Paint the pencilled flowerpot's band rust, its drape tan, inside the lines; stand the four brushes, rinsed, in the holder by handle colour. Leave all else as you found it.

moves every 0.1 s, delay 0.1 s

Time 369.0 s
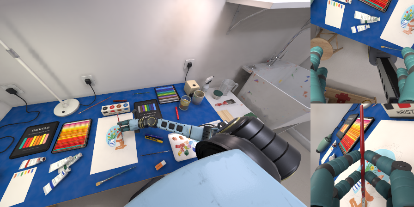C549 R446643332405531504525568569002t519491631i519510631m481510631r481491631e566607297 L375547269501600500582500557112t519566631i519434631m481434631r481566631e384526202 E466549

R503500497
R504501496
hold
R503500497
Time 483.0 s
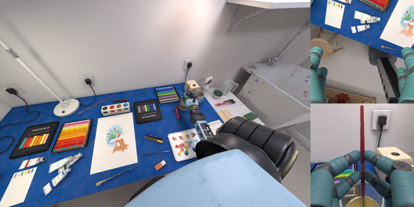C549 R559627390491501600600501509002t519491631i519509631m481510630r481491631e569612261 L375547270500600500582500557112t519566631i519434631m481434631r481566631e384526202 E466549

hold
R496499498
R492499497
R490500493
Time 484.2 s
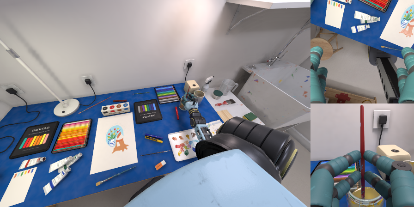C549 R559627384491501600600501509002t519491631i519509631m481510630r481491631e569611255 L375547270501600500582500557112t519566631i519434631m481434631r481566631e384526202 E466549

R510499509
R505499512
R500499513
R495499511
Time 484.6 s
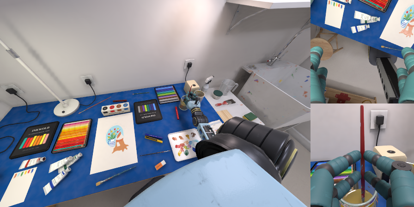C549 R562627387491501600600501509002t519491631i519509631m481510630r481491631e571611258 L375547270500600500582500557112t519566631i519434631m481434631r481566631e384526202 E466549

R491499509
R488499504
R487499499
R489500493
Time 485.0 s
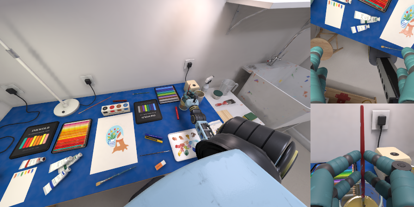C549 R559627390491501600600501509002t519491631i519509631m481510630r481491631e568613260 L375547270500600500582500557112t519566631i519434631m481434631r481566631e384526202 E466549

R491499489
R496499486
R501499486
R506499487
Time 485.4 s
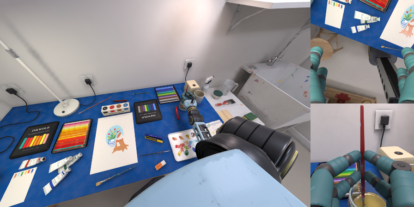C549 R556627387492501600600501508002t519491631i519509631m481510630r481491631e566613256 L375547270500600500582500557112t519566631i519434631m481434631r481566631e384526202 E466549

R510500491
R513500495
R515500500
R514500504
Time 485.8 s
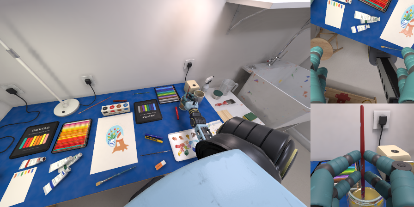C549 R559627384491501600600501509002t519491631i519509631m481510630r481491631e569611255 L375547270501600500582500557112t519566631i519434631m481434631r481566631e384526202 E466549

R511500507
R506500510
R501500511
R495500508
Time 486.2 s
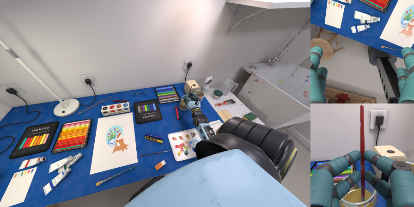C549 R562627387491501600600501509002t519491631i519509631m481510630r481491631e571611258 L375547270500600500582500557112t519566631i519434631m481434631r481566631e384526202 E466549

R491499503
R491499497
R494499493
R498497494
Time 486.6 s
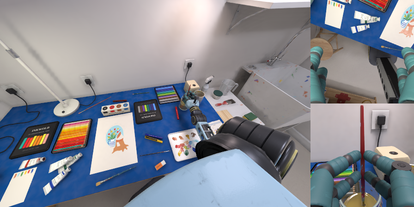C549 R559627388491501600600501509002t519491631i519509631m481510630r481491631e569612258 L374547270500600500582500557112t519566631i519434631m481434631r481566631e384526202 E466549

R501493497
R502488499
R501482499
R500478499
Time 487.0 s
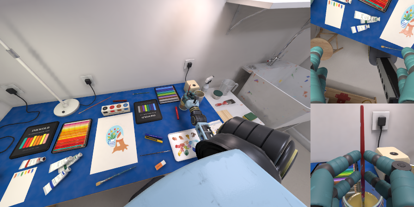C549 R559624387491501600600501509002t519491631i519509631m481510630r481491631e569612257 L375547270500600500582500557112t519566631i519434631m481434631r481566631e384526202 E466549

R500473499
R500470500501500500500
R499469500
R499471500
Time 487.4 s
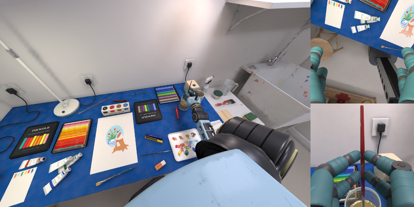C549 R559616387491501600600500509002t519491631i519509631m481510630r481491631e567612256 L375547270500600500582500557112t519566631i519434631m481434631r481566631e384526202 E466549

R500474499e498501501
R500477499
R500481500
R500486500
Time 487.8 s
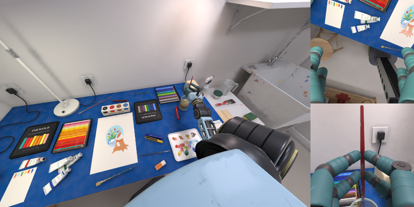C549 R559607387491501600600500509002t519491631i519509631m481510630r481491631e567612256 L375547270500600500582500557112t519566631i519434631m481434631r481566631e384526202 E466549

R501490500
hold
hold
hold
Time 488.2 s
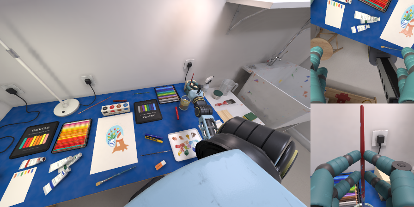C549 R559604387491501600600500509002t519491631i519509631m481510630r481491631e566613256 L375547270500600500582500557112t519566631i519434631m481434631r481566631e384526202 E466549

hold
L502500500500501500500
L504505505501504498500
L509513513503511496500
